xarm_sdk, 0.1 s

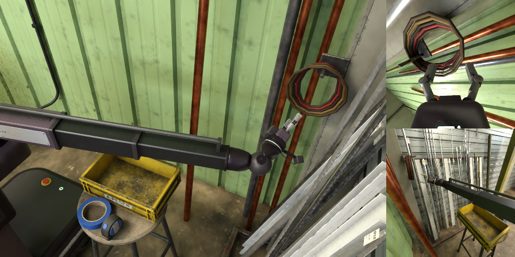R 455 -1021 921, 90 -27 33, 41 36 -84, 56. Camera -399 -1054 1611, 66 31 -68, 43 -90 1
arm.set_servo_cartesian([454.6, -1020.8, 920.8, -68.5, 25.9, -96.9])
arm.set_gripper_position(678)

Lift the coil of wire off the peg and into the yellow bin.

arm.set_servo_cartesian([496.5, -1028.9, 920.8, -68.3, 25.5, -95.9])
